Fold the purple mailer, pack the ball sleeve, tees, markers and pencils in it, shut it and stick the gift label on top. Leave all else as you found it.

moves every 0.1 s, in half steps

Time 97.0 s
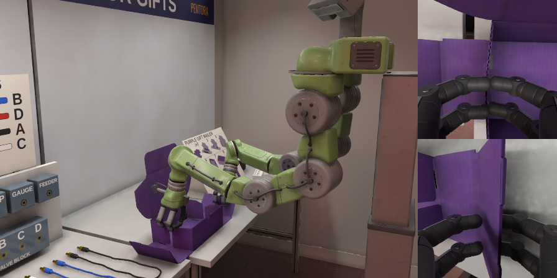C511 R511654649477588459538547580010t519487631i518513631m482513631r482487630e579601620 L465644571483598508544501590000t518509629i518496627m482495626r482508631e537596523

Rt500503500i500495500m500495500r500505500
Rt500504500i500495500m500495500r500505500
Rt500504500i500499500m500495500r500505500
Rt500504500i500501500m500500499r500500499
Rt500500499i500497498m500498498r500502498
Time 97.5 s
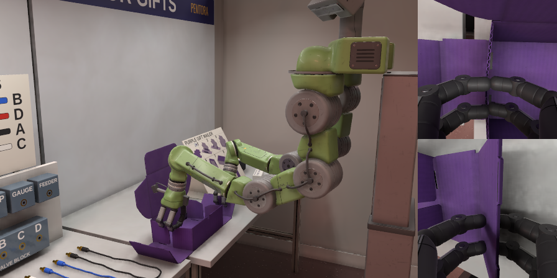C511 R511654650476588459538547580001t519492631i518510632m482508632r482491632e579601620 L465644571483598508544500590000t518509629i518496627m482495626r482508631e537596523

Rt500503496i500490494m500491494r500508494 Li500500502
R501496498t500507494i500484490m500485491r500514492
R499486496t500510493i500483489m500483489r500517490
R496472493
R493456488i500485490m500486490
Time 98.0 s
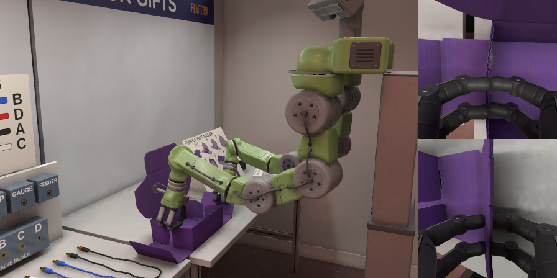C511 R511653649476588459538548579000t519492630i518506630m482506630r482491630e579600620 L465644571483598508544500590000t518509629i518496627m482495626r482508632e537596522

R487444480509500498500i500486491m500486491
R476438468529502492500r500517489
R465436456550502488500
R458438446558504488500
R453446440560506488500
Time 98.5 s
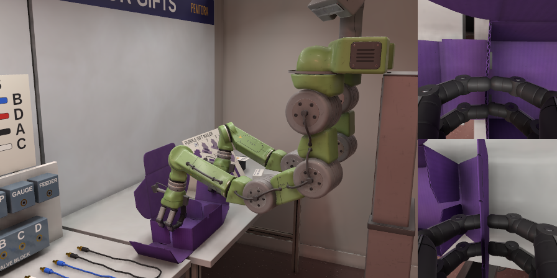C511 R505637641483598488542518589000t519492631i518506631m482507629r482492630e578598610 L465644572483598508544501590000t518509629i518496627m482495626r482507631e537596523

R451458433559508484500
R455468428551510484500r500515491
R457480427534508489500
R464490437518504495500t500508494i500491494m500489495r500510495
R478496462t500502499i500498499m500496499r500502499
